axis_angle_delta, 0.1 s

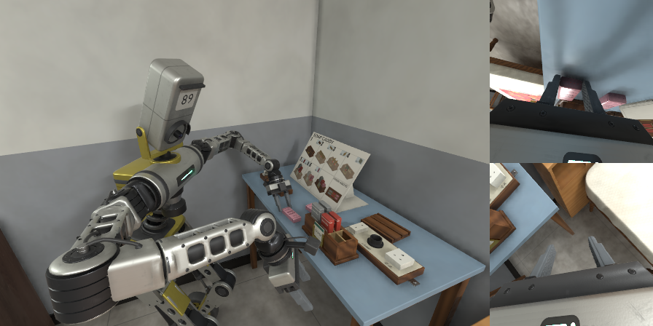R 522 -237 151, 49 8 -87, 9 -99 -4, 62. L 421 289 19, 36 -44 -82, 77 63 0, 41. Base. Camera 510 -626 628, -26 89 -38, 96 26 -5

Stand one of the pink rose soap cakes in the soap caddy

right rotation: -1.00 0.04 0.08 0.1
left position: 0.0 0.0 0.4; rotation: 0.71 0.70 0.10 0.1; gripper: 2.9
base: 0.0 0.0 0.0
